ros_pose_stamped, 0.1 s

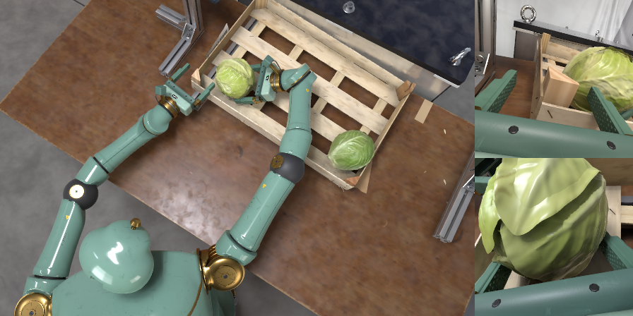R 744 -422 826, 36 77 -52, 90 -43 -1, 104. L 782 -290 865, 60 -80 -1, -80 -60 1, 96. Camera 191 -272 1912, 28 -7 -96, -23 -97 0
right_pose: {position: {x: 0.7436, y: -0.4220, z: 0.8259}, orientation: {x: -0.740, y: -0.463, z: -0.411, w: 0.264}}
right_gripper: {position: 0.1043}
left_pose: {position: {x: 0.7823, y: -0.2903, z: 0.8655}, orientation: {x: 0.636, y: -0.314, z: 0.629, w: 0.320}}
left_gripper: {position: 0.0958}

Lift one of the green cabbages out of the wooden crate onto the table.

right_pose: {position: {x: 0.7438, y: -0.4163, z: 0.8238}, orientation: {x: -0.738, y: -0.465, z: -0.408, w: 0.271}}
right_gripper: {position: 0.1020}
left_pose: {position: {x: 0.7846, y: -0.2965, z: 0.8605}, orientation: {x: 0.636, y: -0.315, z: 0.632, w: 0.311}}
left_gripper: {position: 0.0960}
